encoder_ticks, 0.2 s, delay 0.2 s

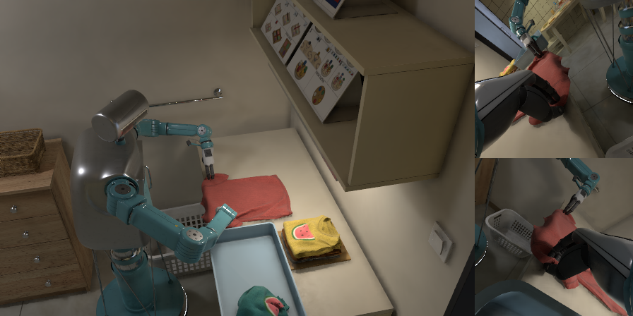R joints 84 47 -101 104 104 -35 -45, 439 -104 15, 1 10 -99, 7 99 10, 12, tips 16 37 123, 21 63 125, 4 64 125. L joints 34 54 -31 99 96 -73 -66, 434 252 15, 0 -11 -99, -7 99 -11, 14, tips 16 -35 123, 21 -63 125, 4 -65 125. Torso joints 263. Base. Camera 289 -1435 1378, 14 79 -60, 98 -19 -3
3000,2586,898,3233,3228,1652,1539,12,16,37,123,21,63,125,4,64,125,2431,2660,1692,3171,3143,1218,1302,14,16,-35,123,21,-63,125,4,-65,125,263,0,0,2048

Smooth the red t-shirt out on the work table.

2997,2585,897,3230,3227,1653,1538,0,17,48,119,21,53,122,4,59,123,2431,2659,1691,3168,3141,1218,1299,0,17,-48,119,20,-54,122,4,-60,123,263,0,0,2048
